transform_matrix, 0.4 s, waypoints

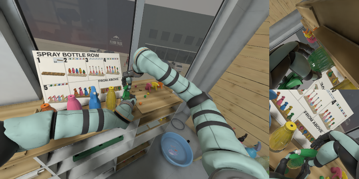R 586 -253 150, -1 -1 -100, 100 0 -1, 32, tips 13 16 105, 18 60 105, 4 61 105. L 589 -261 70, 96 -3 -29, 3 100 0, 39, tips 3 -13 103, 21 -69 105, 1 -61 105. Base. Head -31 19. Camera 228 -51 413, 68 -49 -55, -50 -85 15
right matrix: -0.002 1.000 -0.006 0.586 1.000 0.002 -0.006 -0.253 -0.006 -0.006 -1.000 0.150; gripper: 0.032; thumb: 0.013 0.016 0.105; index: 0.018 0.060 0.105; middle: 0.004 0.061 0.105
left matrix: -0.287 0.033 0.957 0.589 0.012 0.999 -0.030 -0.261 -0.958 0.003 -0.287 0.070; gripper: 0.039; thumb: 0.003 -0.013 0.103; index: 0.021 -0.069 0.105; middle: 0.001 -0.061 0.105
base: 0.000 0.000 0.000
head: -0.548 0.337

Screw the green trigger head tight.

right matrix: -0.455 0.891 -0.004 0.586 0.890 0.455 -0.007 -0.254 -0.004 -0.006 -1.000 0.150; gripper: 0.026; thumb: 0.013 0.017 0.105; index: 0.018 0.055 0.105; middle: 0.003 0.055 0.105
left matrix: -0.287 0.029 0.958 0.587 0.013 1.000 -0.026 -0.262 -0.958 0.005 -0.287 0.068; gripper: 0.070; thumb: 0.013 0.004 0.103; index: 0.019 -0.085 0.105; middle: 0.003 -0.082 0.104
